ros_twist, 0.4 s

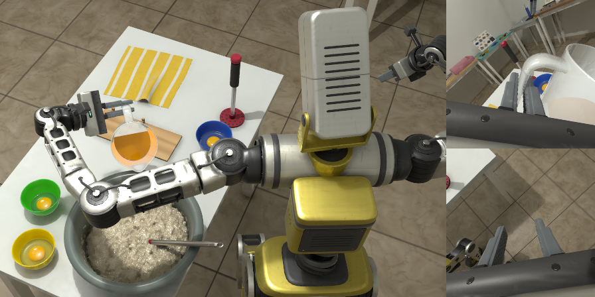R 423 -265 257, 43 29 -85, 55 -84 0, 44. L 283 471 292, 38 -91 -17, -71 -17 -68, 9. Base. Camera -686 296 1403, 60 -5 -80, -4 -100 3

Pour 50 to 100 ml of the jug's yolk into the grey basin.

right_twist: {linear: {x: 0.000, y: 0.000, z: 0.000}, angular: {x: 0.00, y: 0.00, z: 0.00}}
right_gripper: {position: 0.044}
left_twist: {linear: {x: -0.059, y: 0.029, z: 0.025}, angular: {x: 0.00, y: 0.00, z: 0.00}}
left_gripper: {position: 0.000}
cmd_vel: {linear: {x: 0.000, y: 0.000}, angular: {z: 0.000}}
